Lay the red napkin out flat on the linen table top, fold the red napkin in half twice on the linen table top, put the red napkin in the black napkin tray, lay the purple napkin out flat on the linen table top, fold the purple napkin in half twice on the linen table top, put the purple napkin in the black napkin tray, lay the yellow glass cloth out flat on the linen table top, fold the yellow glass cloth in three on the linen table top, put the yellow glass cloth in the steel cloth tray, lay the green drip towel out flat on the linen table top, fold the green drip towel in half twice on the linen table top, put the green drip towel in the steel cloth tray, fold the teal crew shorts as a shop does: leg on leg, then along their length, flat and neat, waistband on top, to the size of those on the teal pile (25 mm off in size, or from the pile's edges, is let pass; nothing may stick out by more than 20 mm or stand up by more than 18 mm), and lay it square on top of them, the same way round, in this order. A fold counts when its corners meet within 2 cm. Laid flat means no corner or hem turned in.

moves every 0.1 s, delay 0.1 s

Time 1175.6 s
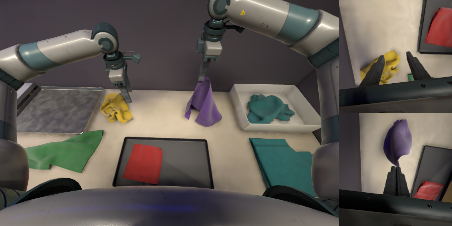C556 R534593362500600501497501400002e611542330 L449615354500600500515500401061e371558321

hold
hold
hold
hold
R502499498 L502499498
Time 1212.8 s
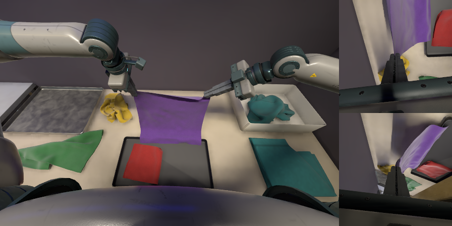C556 R539603347436574522498527404002e654556286 L459605349504596526498526404002e372539322

R501534536506501499500 L501534537507500500500
R501535536506501499500 L501535536506500500500
R501536535505500500500 L501535536506500499500
R501536535505500500500 L501535535506500499500
R501534535505500500500 L502535535506501499500
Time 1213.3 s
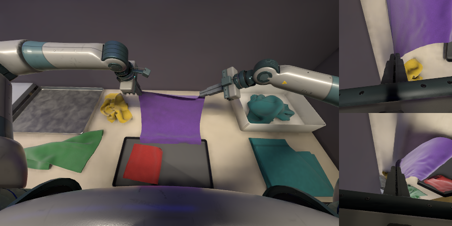C556 R539618362436572528497534406002e650564291 L460620365504594533498533406002e374549324

R501534535506501500500 L502535535506500500500
R501534534506501499500 L502536535506500500500
R502535534506501499500 L501536534506500500500e511522506
R501535534505501499500 L501536534506500499500
R501536533505501500500 L501535535506500499500
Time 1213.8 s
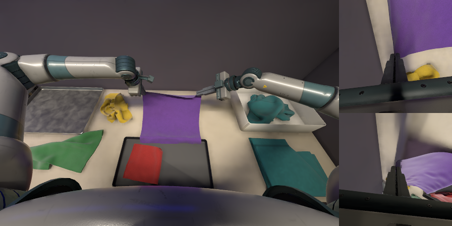C556 R539633377436570533498541409002e645572297 L460635379504591540497540409002e377559326

R501535534505500500500e482519517 L501535535505500499500
R501536534505500500500 L502534535505500500500
R501535535505500499500 L502534535505500500500
R501534534505501499500 L501534535505500500500
R501533533505501499500 L501534534505500499500e517520506
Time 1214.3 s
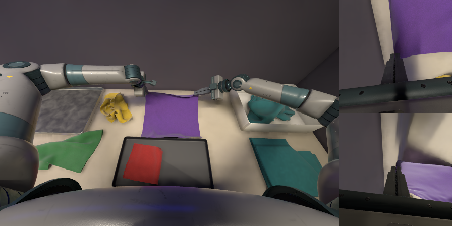C556 R540648391436568537498546411002e638580303 L461649394504589546498546411002e382567328

R501532532504501500500 L500533532505500499500
R500529527503501500500 L501529527
R500525521503501500500 L501525522503500500500
R500520515 L500519516503500500500
R501515510 L500514510
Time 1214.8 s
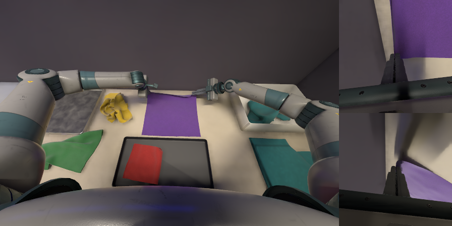C556 R540660403436566541497551414002e629590307 L461662406505587550498550413002e388575330

R500508505 L500508505
R500503502
R500500500501500499500
hold
hold
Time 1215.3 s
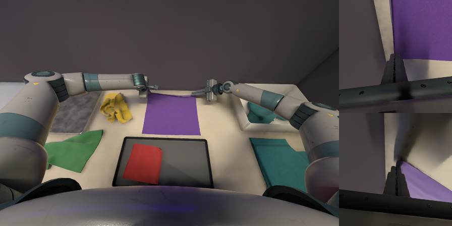C556 R540664405437566542497552414002e626593308 L461665408505586551498551414002e390578331

R500499499500500500500
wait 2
L499499499
R499498499
hold
L499499500
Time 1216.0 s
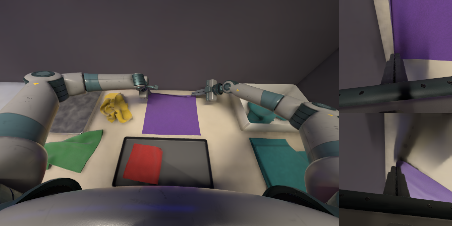C556 R540664405437566542497552414002e626593309 L461665408505586551498551414002e390578331

hold
hold
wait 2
R500499502500501498514 L500498500500500500514
R499499505500503495516 L500498502500500500516
R498497508500505491500 L500496505
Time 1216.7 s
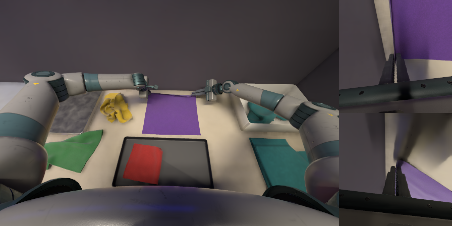C556 R540664406438566542497552414017e626592309 L461665409505586551498551414018e390578331

R497495509500508487500 L500494508
R497493510499509485500 L500492510
R497491510499510483500 L501491510
R497488509499510483500e480482523 L500489509
R497486506499510483496 L500487505500500500496
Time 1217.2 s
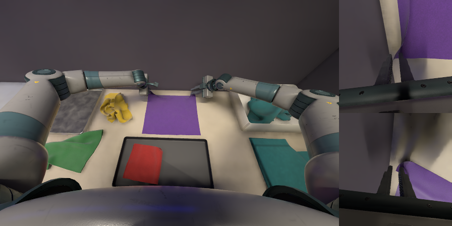C556 R539662410456577547498551414018e623584316 L461663412505586551498551414018e392577332

R497482500498510484500 L499483499499500500500
R496479493498510484500 L499481493498500500497
R497479490498508487500 L499481490498500500500
R497483490498506490500 L499484490498500500500
R499489493 L500489493
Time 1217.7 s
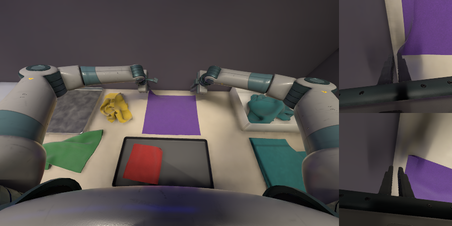C556 R538655409480585549497550413014e616578323 L461657411505587550498550413011e391573332

R499495496499502497503
hold
L500499498500500500504
hold
R500499499500500500503 L500499498500500500497
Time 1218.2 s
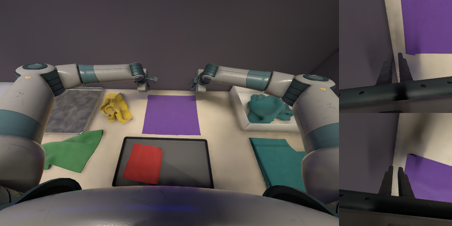C556 R537653408484586549497549413017e614576325 L461655410505587549498549413015e390571332

R500499499500500500495 L500499499
hold
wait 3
L501499499
R501499499
hold
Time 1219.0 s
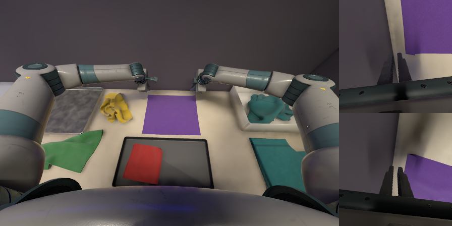C556 R538653408484586549497549413012e614576325 L461655410505587549498549413012e390571332

hold
hold
hold
R502500493497500499503 L500499493497500500503
R506501486493501497496 L501500486493500501496e506493504
R509504478487502494500 L501503478487500502500
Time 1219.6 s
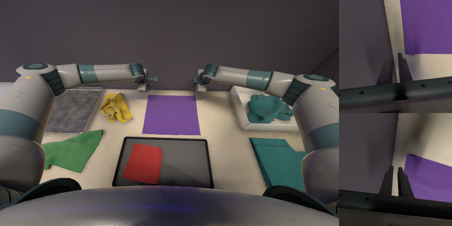C556 R538654407485587547497547412015e615576325 L461655409505588547498547412013e390571332

R511508472483504491490 L501506473483499503494
R510513470480504489500 L500509471481499503500
R508516472479504489500 L500512472480499503500
R505520475478503492500 L500518475479500502500
R502525478479501496500 L500524478479500501500
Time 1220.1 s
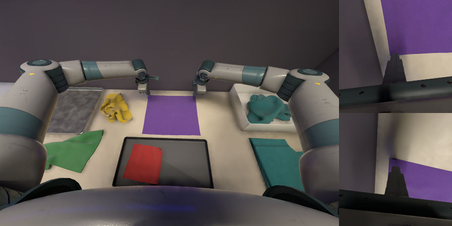C556 R542659397498597525497525403000e610573328 L461660399501597525497525403000e393570334

R500526484483500499500 L500526484483500501500
R500523492488500500500 L500522492488500501500
R500516501 L501516500
R500510506 L501510506
R501504511502500500500 L500505511502500500500
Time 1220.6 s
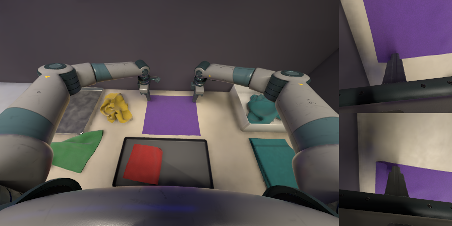C556 R542669393500600505497505400000e601577331 L462669395500600505497505400000e401574336

R501499514505500500500 L500500514505500500500
R501493516509500500500 L500494515508500499500
R500488516512500500500 L501488516511500499500e496493501
R501485517514500499500 L500485518514500499500
R500486519516500499500 L500485520517500500500
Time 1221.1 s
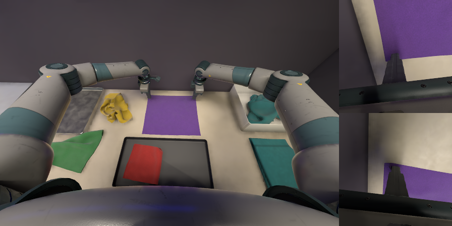C556 R543667399500599515497515401000e601577331 L462668401500599514497514401000e402574337

R501492521517500499500 L500492522518500500500
R500499522518500500500e504503497 L501499522518500499500
R500506520517500500500 L502505520516500499500
R500509516514500500500 L502508517514500499500
R500510511511500500500 L501509511511500499500
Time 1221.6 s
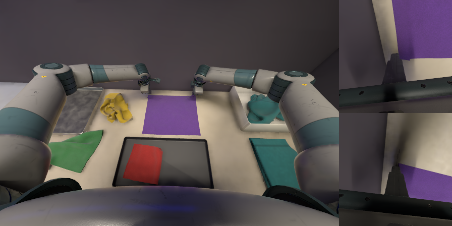C556 R543666408501593537497537407000e604576330 L462666411501593537497537407000e398574336

R500508507508500500500 L500508507508500500500
R500505504505500500500 L500505503505500500500
R500502501 L500502501
hold
hold
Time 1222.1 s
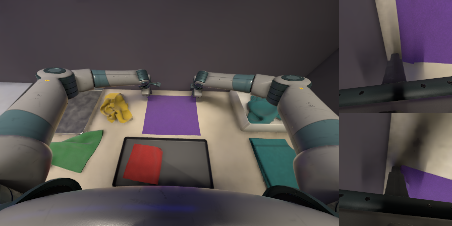C556 R543669411501589545497545411000e604580329 L462669413501589545497545411000e398577334

hold
R500494498 L500495498
R500489496500500500514 L500489496500500500514
R500480491498500500509 L500480491498500500509
R500472484495500500503 L499472484495500500511
R499466475491500500500 L499467474491500500500
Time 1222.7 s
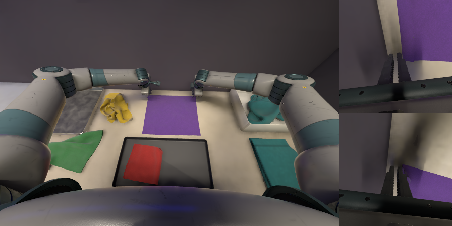C556 R543666409501590545497545411008e605578329 L462666412501590544497544410008e397576334

R499464467489500501511 L499464467489500500505
R499468466489500501500 L499469466489500501500e492477501
R499475471491500500500 L500475471491500501500
R499485482 L500484481
R500492491 L500492490497500500500
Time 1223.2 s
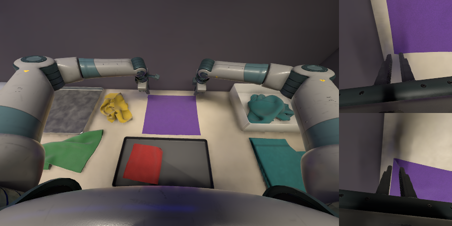C556 R542652398501594533497533406021e610570329 L462653401501594533497533406020e392566334

hold
R500498498
hold
hold
R500507497497500500494 L498494493498500500507
R501517496493500501480 L496489487496500500520
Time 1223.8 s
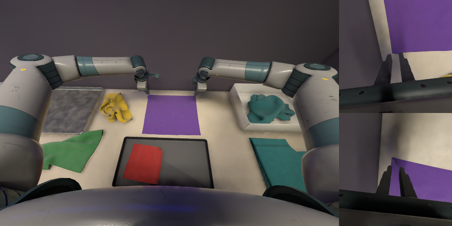C556 R543651397501595531497531405020e611569329 L462652399501595531497531405020e391565334

R501529494488500501500 L494484478493500500500
R502535493484500501500 L493483472491500500500
R502534493485500501500 L492486469491500501500
R502529496489500500500 L491489470
R501521498493500500500 L492493472496500500500
